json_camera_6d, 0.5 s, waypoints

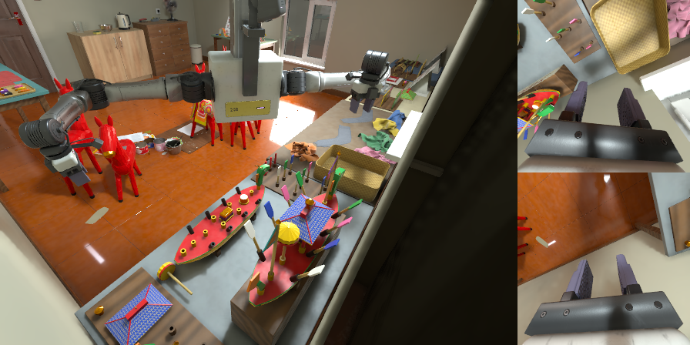R -578 12 796, 7 69 72, 60 55 -58, 40. L 404 -255 976, -5 79 61, 97 -12 22, 50. Base. Camera 1552, 4 -79 -62
{"right": {"position": [-0.578, 0.012, 0.796], "rotation": [0.793, -0.476, 0.379, 0.605, 0.547, -0.578], "gripper": 0.040}, "left": {"position": [0.404, -0.255, 0.976], "rotation": [-0.250, -0.604, 0.757, 0.967, -0.119, 0.224], "gripper": 0.050}, "base": [0.000, 0.000, 0.000]}

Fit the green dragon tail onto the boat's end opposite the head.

{"right": {"position": [-0.573, 0.013, 0.797], "rotation": [0.792, -0.478, 0.379, 0.606, 0.546, -0.579], "gripper": 0.040}, "left": {"position": [0.407, -0.256, 0.974], "rotation": [-0.250, -0.603, 0.758, 0.967, -0.121, 0.223], "gripper": 0.050}, "base": [0.065, 0.052, 0.208]}
